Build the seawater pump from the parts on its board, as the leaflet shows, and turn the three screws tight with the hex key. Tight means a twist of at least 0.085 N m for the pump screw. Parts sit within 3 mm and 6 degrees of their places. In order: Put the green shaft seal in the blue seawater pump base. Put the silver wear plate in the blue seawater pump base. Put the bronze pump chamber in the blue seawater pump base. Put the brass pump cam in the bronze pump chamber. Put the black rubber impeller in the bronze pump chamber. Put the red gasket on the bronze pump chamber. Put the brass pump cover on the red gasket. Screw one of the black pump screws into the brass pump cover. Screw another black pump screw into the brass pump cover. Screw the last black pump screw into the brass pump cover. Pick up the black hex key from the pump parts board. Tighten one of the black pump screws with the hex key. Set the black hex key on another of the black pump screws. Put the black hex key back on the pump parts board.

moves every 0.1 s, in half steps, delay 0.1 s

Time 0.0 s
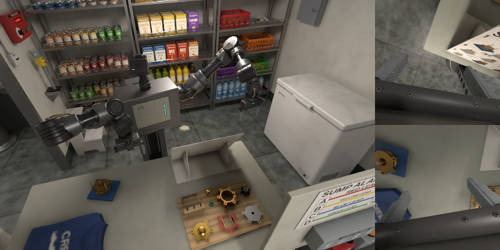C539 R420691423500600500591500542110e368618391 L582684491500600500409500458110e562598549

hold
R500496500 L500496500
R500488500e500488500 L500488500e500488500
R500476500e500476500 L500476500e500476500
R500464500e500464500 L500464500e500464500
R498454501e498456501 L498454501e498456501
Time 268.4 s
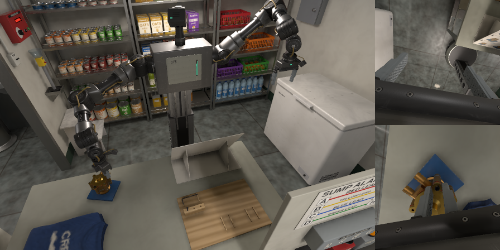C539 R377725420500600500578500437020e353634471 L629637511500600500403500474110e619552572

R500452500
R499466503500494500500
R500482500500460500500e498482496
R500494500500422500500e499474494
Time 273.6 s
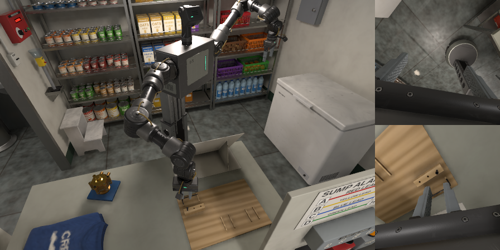C539 R489715379500600500400500505024e442622407 L637637605500600500437500422110e593552648

hold
hold
hold
R500508500
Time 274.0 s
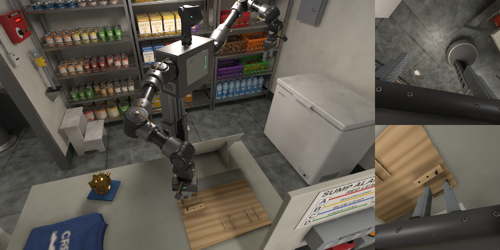C539 R489715379500600500400500505024e441622407 L637637604500600500437500422110e593551648

R500522500
R502544499
R504562500
R504578500
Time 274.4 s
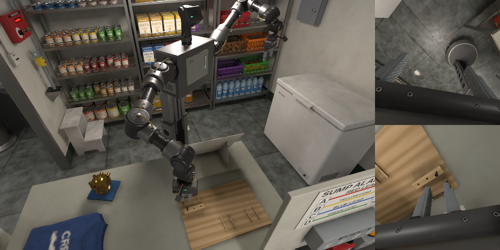C539 R489722379500600500400500505024e444626408 L637637604500600500437500422110e593552648

R504580500
R502570499
R500550500
R498534501
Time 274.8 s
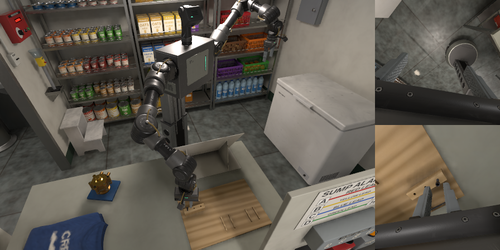C539 R490735378500600500400500505024e448632408 L637637604500600500437500422110e593552648

R498524501
R500514500
hold
R500500500
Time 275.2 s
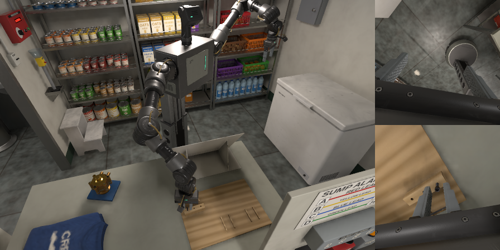C539 R490740378500600500400500505024e449635409 L637637604500600500437500422110e593552648

hold
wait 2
R500500500500498500476
hold
R500500500
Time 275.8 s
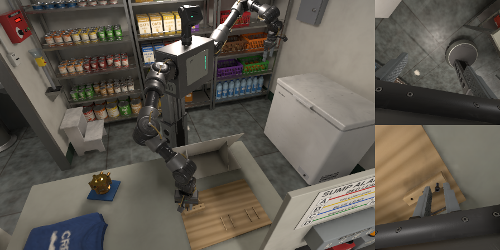C539 R489740378500600500400500505023e449635409 L637637604500600500437500422110e593552648

hold
hold
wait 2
R500492500
R500482500
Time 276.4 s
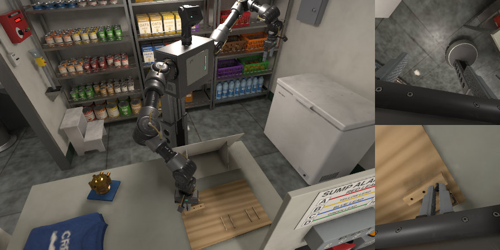C539 R489740378500600500400500504009e449635409 L637637604500600500437500422110e593552648

R500468500
R500458500
R500450500
R499444498
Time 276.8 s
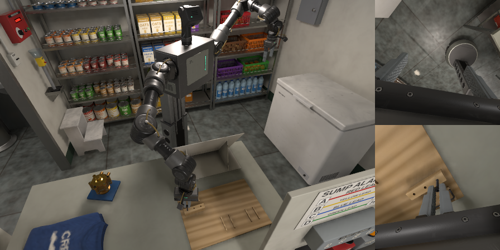C539 R489732378500600500400500504009e446631408 L637637604500600500437500422110e593552648

R495444498500492500500
R488450498500484500500
R484464498501474502500
R481476495501466502500
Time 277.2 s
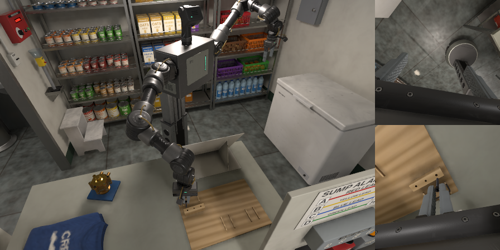C539 R488722378500600500400500494009e442626408 L637637604500600500437500422110e593551648

R478482494500462500500
R475482493500460500500e482480499
R475482493500460500500
R478482494500462500500
